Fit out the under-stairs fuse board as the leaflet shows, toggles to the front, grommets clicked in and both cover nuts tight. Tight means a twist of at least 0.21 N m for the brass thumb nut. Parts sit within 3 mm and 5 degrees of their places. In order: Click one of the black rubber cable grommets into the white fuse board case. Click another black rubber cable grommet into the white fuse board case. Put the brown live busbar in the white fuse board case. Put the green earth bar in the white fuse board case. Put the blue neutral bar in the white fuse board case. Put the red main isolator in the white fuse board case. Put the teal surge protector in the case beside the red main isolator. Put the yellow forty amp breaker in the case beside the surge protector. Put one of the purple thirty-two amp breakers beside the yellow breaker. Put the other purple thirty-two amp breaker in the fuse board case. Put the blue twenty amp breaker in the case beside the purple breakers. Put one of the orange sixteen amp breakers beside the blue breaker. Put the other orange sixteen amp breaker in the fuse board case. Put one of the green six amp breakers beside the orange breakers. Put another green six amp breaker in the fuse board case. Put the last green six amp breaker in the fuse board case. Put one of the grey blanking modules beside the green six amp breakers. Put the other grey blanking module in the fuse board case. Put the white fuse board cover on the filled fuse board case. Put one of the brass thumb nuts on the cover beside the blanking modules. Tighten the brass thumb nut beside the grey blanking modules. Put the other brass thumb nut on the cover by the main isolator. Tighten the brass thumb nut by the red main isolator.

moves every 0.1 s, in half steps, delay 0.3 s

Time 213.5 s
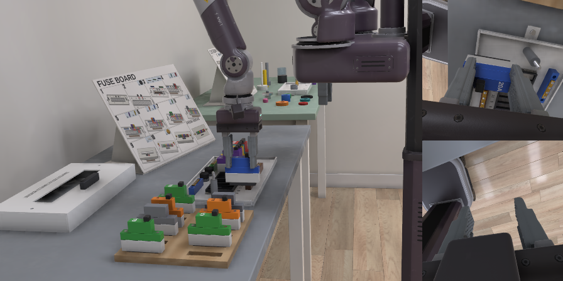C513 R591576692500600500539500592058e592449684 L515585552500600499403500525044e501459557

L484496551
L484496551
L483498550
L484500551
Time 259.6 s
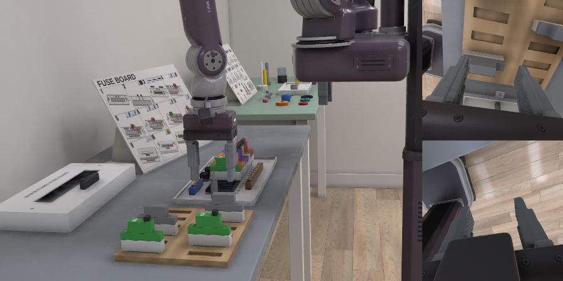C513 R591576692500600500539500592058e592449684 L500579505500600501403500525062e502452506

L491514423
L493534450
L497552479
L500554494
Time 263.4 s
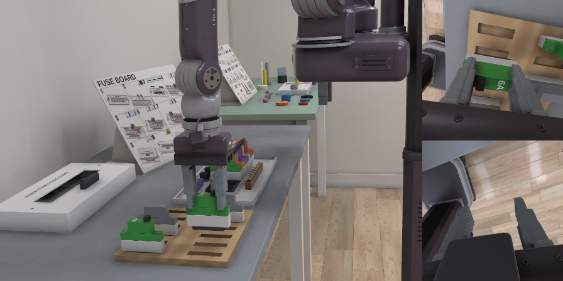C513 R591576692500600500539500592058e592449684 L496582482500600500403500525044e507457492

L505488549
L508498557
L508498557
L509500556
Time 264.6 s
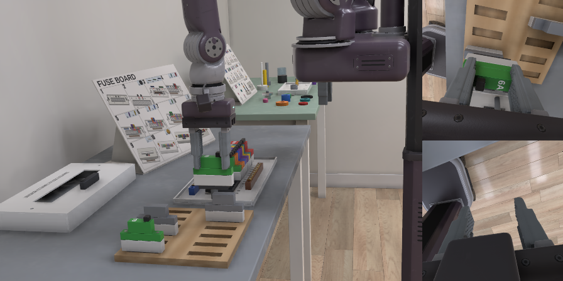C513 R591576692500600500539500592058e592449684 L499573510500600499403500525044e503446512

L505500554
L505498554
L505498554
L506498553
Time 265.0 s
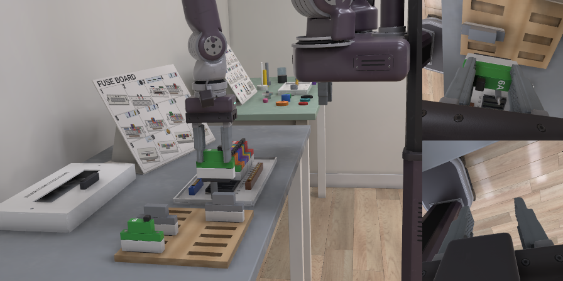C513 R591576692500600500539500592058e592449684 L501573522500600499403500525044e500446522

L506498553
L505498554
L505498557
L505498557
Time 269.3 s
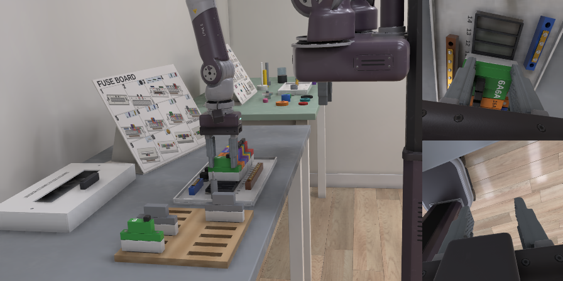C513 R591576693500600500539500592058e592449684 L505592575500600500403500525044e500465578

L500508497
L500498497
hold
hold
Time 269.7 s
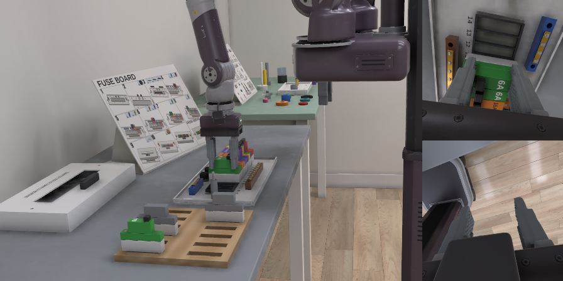C513 R591576693500600500539501592058e592449684 L505592575500600500403500525044e500466578

hold
hold
hold
L503496497500500500514
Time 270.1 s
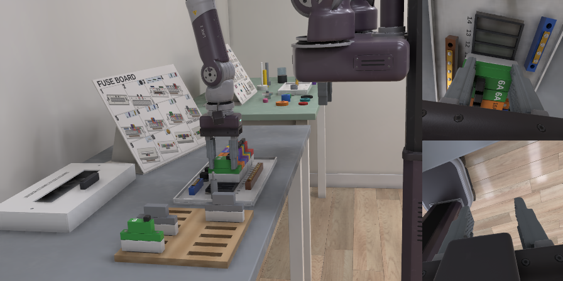C513 R591576693500600500539500592058e592449684 L505592575500600500403500525044e500465578

L503494497
L503494497
L502494499
hold
hold
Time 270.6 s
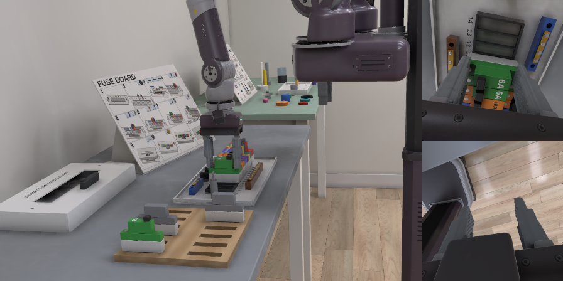C513 R591576693500600500539500592058e592449684 L505592575500600500403500525058e500465578

hold
L502494496500500500504
L500486494
L499474496
L499464496
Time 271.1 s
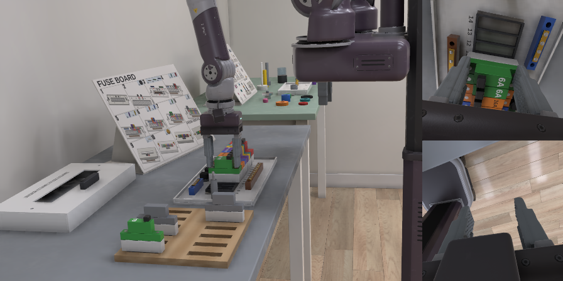C513 R591576693500600500539500592058e592449684 L505591575500600500403500525058e501464578

L499452490
L494448481
L486464459
L479484436
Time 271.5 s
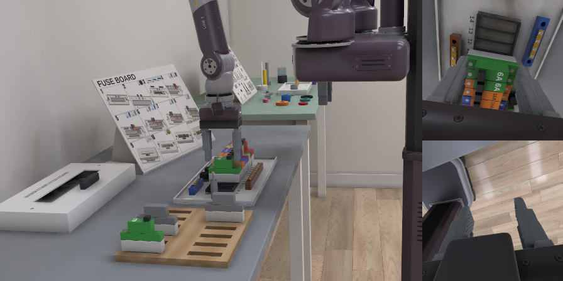C513 R591576693500600500539500592058e592449684 L505586574500600500403500525062e502459576

L471494424
L470498423
L468500424
L470500423
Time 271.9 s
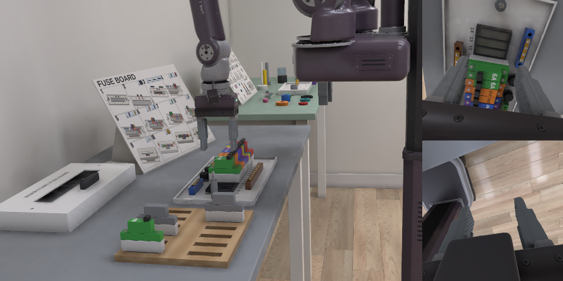C513 R591576693500600499539501592058e592449684 L502579567500600500403500525062e501452567

L471498424
L471498424
L469498426
L471498424
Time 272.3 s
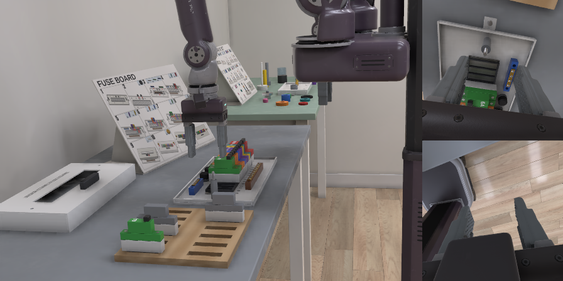C513 R591576692500600499539501592058e592449684 L496579551500600500403500525062e496452551

L471498424
L471500424
L472502426
L472502426
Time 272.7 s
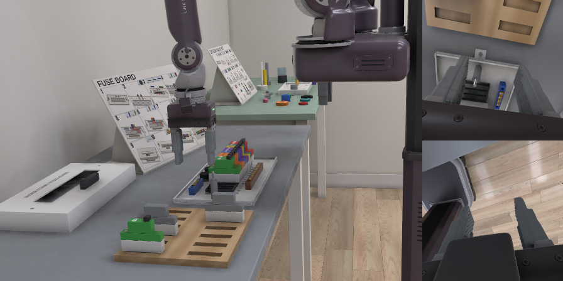C513 R591576692500600500539501592058e592449684 L489578536500600500403500525062e494451536

L469500426
L467500426
L468500424
L472500423
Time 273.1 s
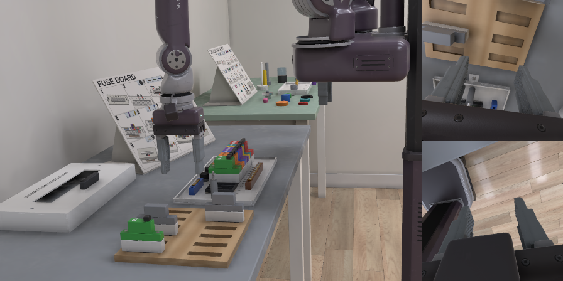C513 R591576692500600500539500592058e592449684 L482578518500600500403500525062e495453520

L471498422
L471498424
L469500426
L469502429
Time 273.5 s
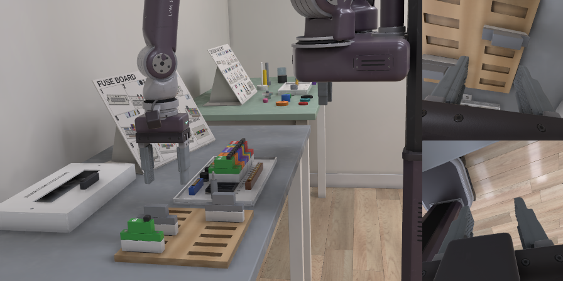C513 R591576692500600500539500592058e592449684 L476578503500600500403500525062e496456510

L472508429
L474518435
L483536456
L494552481
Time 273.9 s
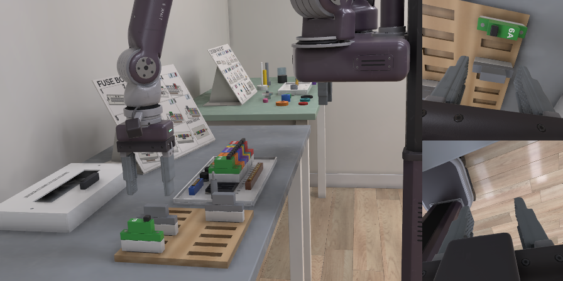C513 R591576692500600500539500592058e592449684 L470579489500600500403500525062e497459504

L500552494
L502540499
L502528499
L503516500
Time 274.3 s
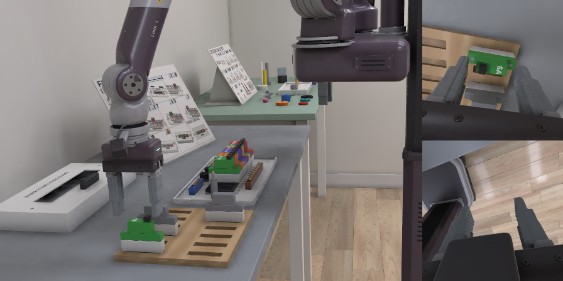C513 R591576692500600500539500592058e592449684 L466586479501600500403501525062e496469498

L503506500
hold
hold
L500498500
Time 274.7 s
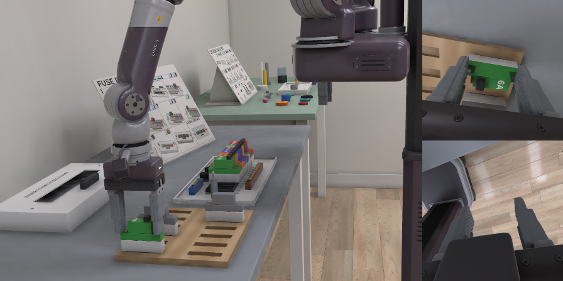C513 R591576692500600500539500592058e592449684 L466593479500600500403500525062e495475498

hold
L500498500500500500460
L503498500500500500460
L503498500501500502460
L503498500501500502490
L500498500500500500490
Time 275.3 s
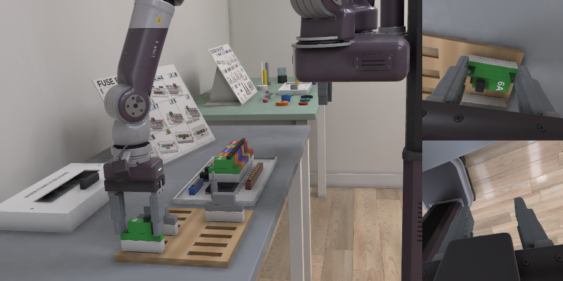C513 R591576692500600500539500592058e592449684 L466593479500600500403500525055e495475498

L500498500500500500490
hold
L503498500
hold
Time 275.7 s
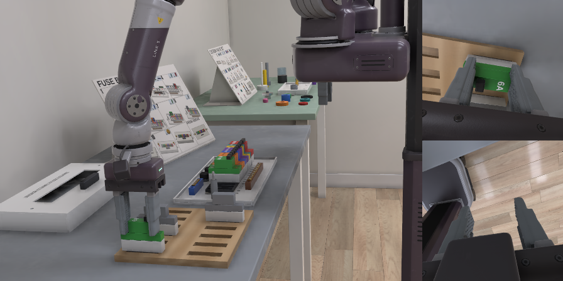C513 R591576692500600500539500592058e592449684 L466593479500600500403500525044e495475497

hold
hold
hold
hold
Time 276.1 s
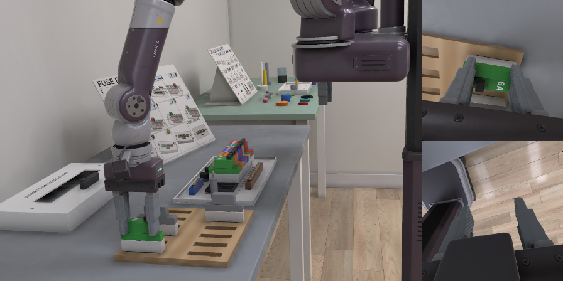C513 R591576692500600500539500592058e592449684 L466593479500600500403500525044e495475497

L501498502
hold
hold
L501498502
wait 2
L501494502
L501488502
L504480502
L504474502
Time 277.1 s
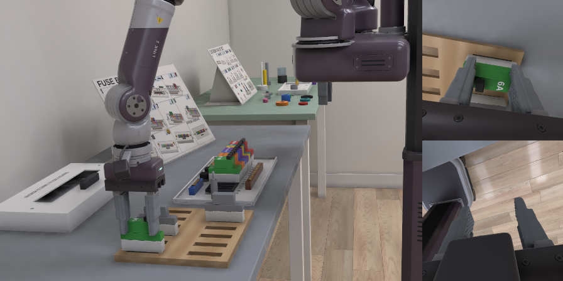C513 R591576692500600500539500592058e592449684 L466593479500600500403500525044e495475498

L503462500
L500450500
L503444500
L504444502
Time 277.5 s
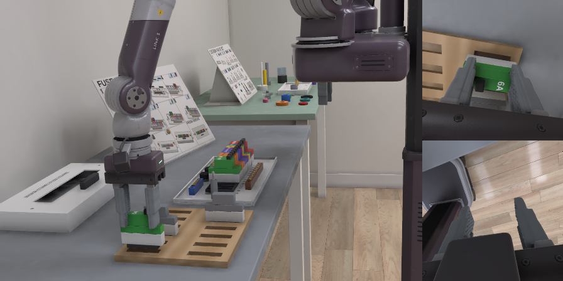C513 R591576692500600500539500592058e592449684 L466589480500600500403500525044e496472498

L505444506
L506448513
L511466528
L519484542
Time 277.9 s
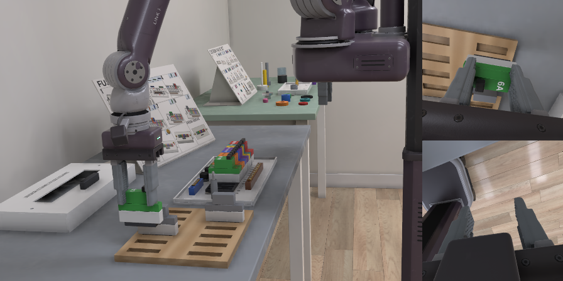C513 R591576692500600500539500592058e592449684 L466576480499600500403499525044e499460500

L522496550
L522500550
L522498552
L523498554
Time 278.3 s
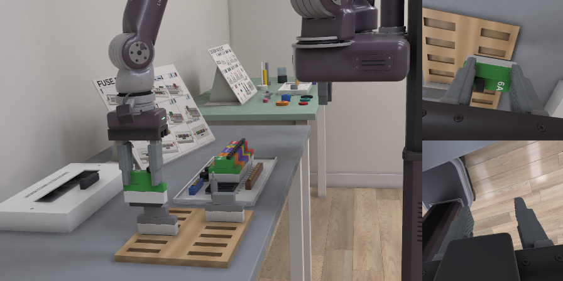C513 R591576692500600500539500592058e592449684 L469572488499600500403500525044e500454505

L525498553
L525498550
L524498548
L522498550
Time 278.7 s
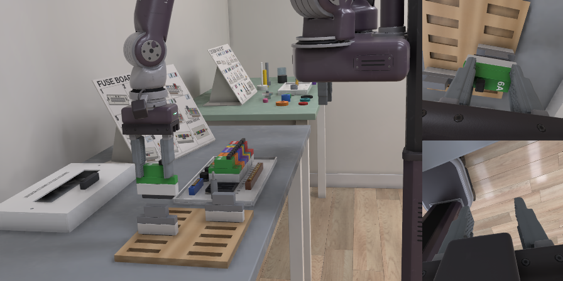C513 R591576692500600500539500592058e592449684 L474572499500600500403500525044e499451511

L524496551
L525496553
L525498553
L524498551
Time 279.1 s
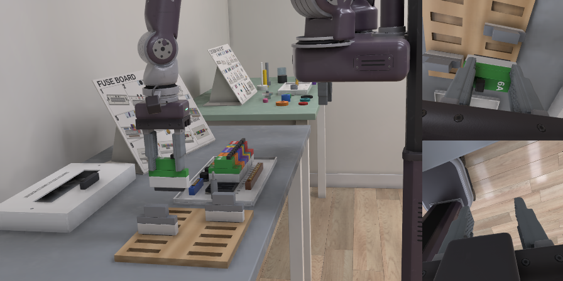C513 R591576692500600500539500592058e592449684 L478572508500600500403500525044e499449515

L522498550
L522498550
L524500551
L526500551
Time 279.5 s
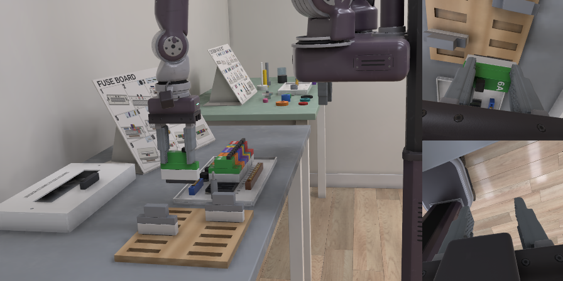C513 R591576692500600500539500592058e592449684 L483572519500600500403500525044e499447522

L525500553
L524498551
L524498551
L524498551
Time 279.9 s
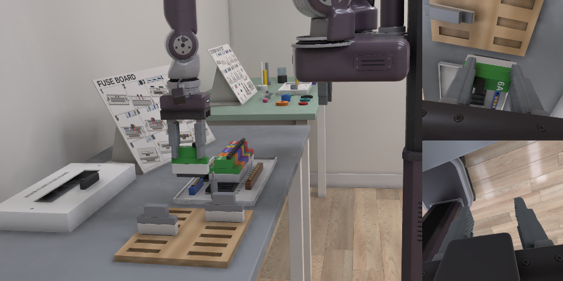C513 R591576692500600500539500592058e592449684 L488572530499600500403500525044e499446530

L522498552e506498546
L521496554
L518496551
L519498549
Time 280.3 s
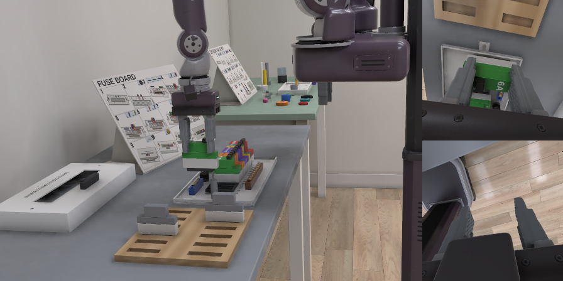C513 R591576692500600500539500592058e592449684 L493572541499600499403500525044e499446540

L519498549
L522500550
L522500550
L522500550
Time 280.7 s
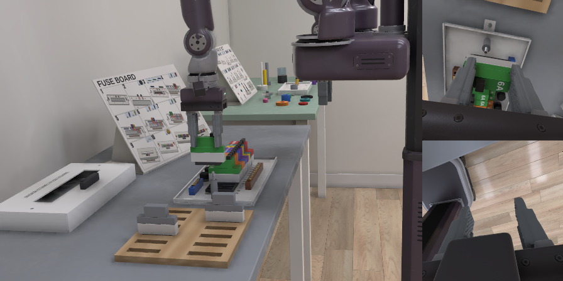C513 R591576692500600500539500592058e592449684 L497572554500600500403500525044e502445553

L522506547
L521516542
L514532528
L505546512
